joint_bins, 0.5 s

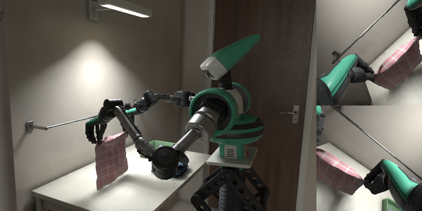R joints 90 8 -83 96 41 -91 85, 507 111 1062, 16 5 -99, 99 -2 16, 0, tips 15 33 124, 22 46 124, 5 45 124, -13 47 122, -28 49 109. L joints 29 52 -2 111 59 -80 7, 522 317 1061, 13 -7 -99, -96 25 -14, 0, tips 15 -39 126, 22 -52 126, 3 -50 127, -13 -47 122, -27 -49 109. Torso joints 295. Base. Camera -242 1321 1414, 42 -90 -15, -91 -42 1

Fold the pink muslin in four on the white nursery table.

136 122 139 108 136 126 115 0 128 128 128 128 128 128 128 128 128 128 128 128 128 128 128 162 122 109 120 106 112 158 0 128 128 128 128 128 128 128 128 128 128 128 128 128 128 128 128 128 128 128
